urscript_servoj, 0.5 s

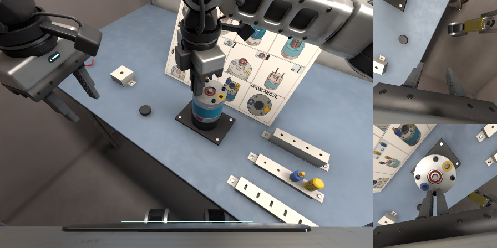R joints 82 19 -77 101 -96 102 147, 401 -25 147, 1 0 -100, -91 -40 0, 9. L joints 106 59 -92 132 -75 94 -38, 313 199 195, 0 0 -100, -93 36 0, 50. Torso joints 380. Base. Head 0 57. Camera 110 0 440, 54 0 -84, 0 -100 0
servoj([1.4334, 0.3298, -1.3440, 1.7674, -1.6720, 1.7754, 2.5662]) # right
rq_move(235) # right
servoj([1.8528, 1.0381, -1.5982, 2.3093, -1.3176, 1.6330, -0.6644]) # left
rq_move(139) # left
set_torso([0.380])
set_base([0.000, 0.000, 0.0000])
set_head([0.0003, 0.9997])

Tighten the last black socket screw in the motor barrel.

servoj([1.4352, 0.3304, -1.3460, 1.7680, -1.6709, 1.7731, 2.5068]) # right
rq_move(200) # right
set_head([-0.0003, 0.9982])
